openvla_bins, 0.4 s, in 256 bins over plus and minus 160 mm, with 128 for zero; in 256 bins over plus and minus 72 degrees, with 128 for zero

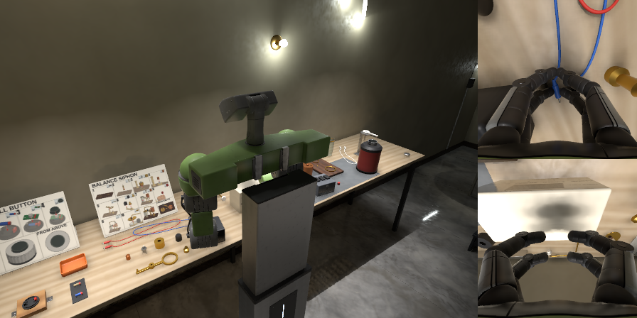R 51 92 1742, -13 76 63, -84 25 -48, 30, tips 18 -23 130, 18 22 130, -18 22 130, -18 -22 130. L -233 361 1656, -9 89 44, -20 -45 87, 0, tips 18 5 148, 18 -7 148, -18 -12 146, -18 11 146. Base. Camera 1085, -1 -89 -45

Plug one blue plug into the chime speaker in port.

128 128 128 128 128 128 59 128 128 128 128 128 128 128 128 128 128 128 128 153 121 141 128 128 128 0 128 125 127 128 132 126 128 134 127 128 122 126 128 128 128
